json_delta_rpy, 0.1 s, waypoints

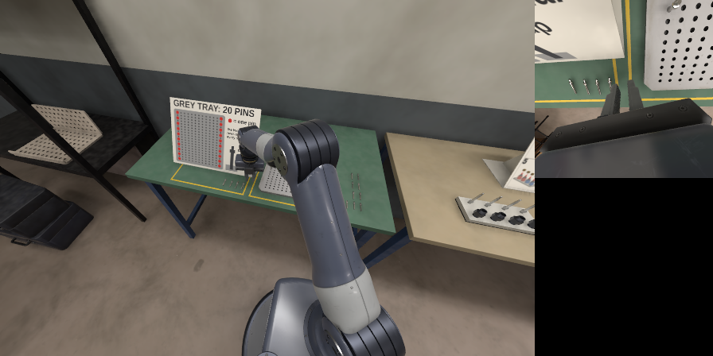R 498 371 51, 1 7 -100, 22 -97 -6, 16. Base. Camera 16 174 665, 62 16 -77, 25 -97 0

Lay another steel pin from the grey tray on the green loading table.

{"arm": {"position": {"x": 15.3, "y": -24.8, "z": 12.2}, "rotation": {"roll": 1.6, "pitch": -5.7, "yaw": 5.9}}, "base": {"forward": 0.4, "left": 0.0, "turn_left": 0.0}}
